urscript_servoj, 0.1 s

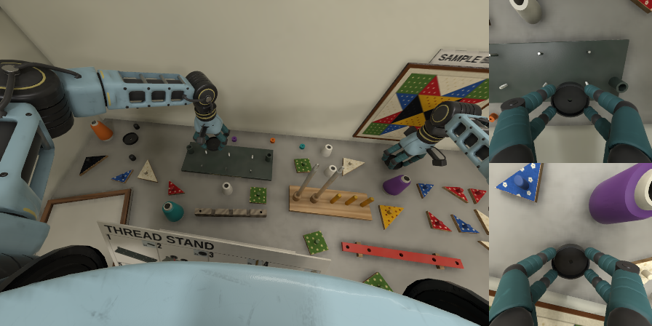R joints 58 54 -65 50 77 -77 -114, 523 -502 41, 0 0 -100, -30 95 0, 40, tips 19 -28 131, 19 28 131, -19 29 131, -19 -28 131. L joints 92 31 -114 84 -86 67 138, 518 150 81, 0 0 -100, 7 100 0, 39, tips 19 27 131, 19 -29 131, -19 -30 131, -19 28 131. Torso joints 735. Base. Head 5 59. Camera 122 5 619, 51 4 -86, 9 -100 0
servoj([1.0132, 0.9412, -1.1366, 0.8764, 1.3462, -1.3441, -1.9904]) # right
rq_move(164) # right
set_thumb([0.019, -0.028, 0.131]) # right
set_index([0.019, 0.028, 0.131]) # right
set_middle([-0.019, 0.029, 0.131]) # right
set_ring([-0.019, -0.028, 0.131]) # right
servoj([1.5996, 0.5394, -1.9881, 1.4637, -1.5010, 1.1680, 2.4037]) # left
rq_move(165) # left
set_thumb([0.019, 0.027, 0.131]) # left
set_index([0.019, -0.029, 0.131]) # left
set_middle([-0.019, -0.030, 0.131]) # left
set_ring([-0.019, 0.028, 0.131]) # left
set_torso([0.735])
set_base([0.000, 0.000, 0.0000])
set_head([0.0854, 1.0281])

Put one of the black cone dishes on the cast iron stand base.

servoj([1.0138, 0.9394, -1.1366, 0.8730, 1.3460, -1.3439, -1.9921]) # right
rq_move(198) # right
set_thumb([0.019, -0.018, 0.129]) # right
set_index([0.019, 0.012, 0.127]) # right
set_middle([-0.019, 0.013, 0.127]) # right
set_ring([-0.019, -0.012, 0.127]) # right
servoj([1.5849, 0.5016, -1.9865, 1.4447, -1.5053, 1.1614, 2.4252]) # left
rq_move(199) # left
set_thumb([0.019, 0.017, 0.128]) # left
set_index([0.019, -0.012, 0.126]) # left
set_middle([-0.019, -0.012, 0.126]) # left
set_ring([-0.019, 0.011, 0.127]) # left
set_base([0.000, 0.000, -0.0004])
